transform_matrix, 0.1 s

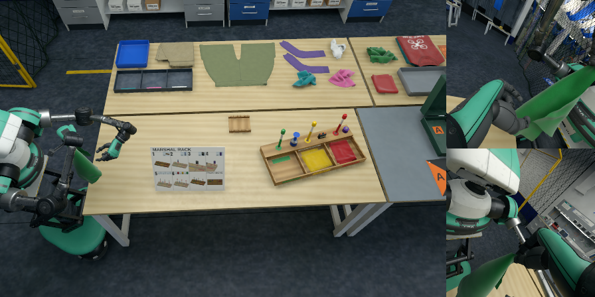R 357 14 472, -19 22 -96, -62 73 29, 0, tips 15 41 126, 16 53 126, 6 45 63, -10 43 56, -22 42 51. L 441 29 301, -92 -14 -37, -15 99 0, 22, tips 15 -21 124, 15 -73 126, 6 -43 74, -10 -40 66, -21 -39 59. Base. Camera 1079 -851 1725, 2 53 -84, 100 -4 0
right matrix: -0.759 -0.621 -0.193 0.357 -0.651 0.727 0.218 0.014 0.005 0.291 -0.957 0.472; gripper: 0.000; thumb: 0.015 0.041 0.126; index: 0.016 0.053 0.126; middle: 0.006 0.045 0.063; ring: -0.010 0.043 0.056; little: -0.022 0.042 0.051
left matrix: -0.368 -0.149 -0.918 0.441 -0.056 0.989 -0.138 0.029 0.928 0.000 -0.372 0.301; gripper: 0.022; thumb: 0.015 -0.021 0.124; index: 0.015 -0.073 0.126; middle: 0.006 -0.043 0.074; ring: -0.010 -0.040 0.066; little: -0.021 -0.039 0.059
base: 0.000 0.000 0.000

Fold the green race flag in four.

right thumb: 0.016 0.056 0.121; index: 0.019 0.039 0.121; middle: 0.006 0.044 0.063; little: -0.021 0.042 0.051
left matrix: -0.360 -0.145 -0.922 0.439 -0.054 0.989 -0.134 0.031 0.931 0.001 -0.364 0.300; thumb: 0.015 -0.021 0.125; little: -0.021 -0.040 0.059
base: 0.000 0.000 -0.001
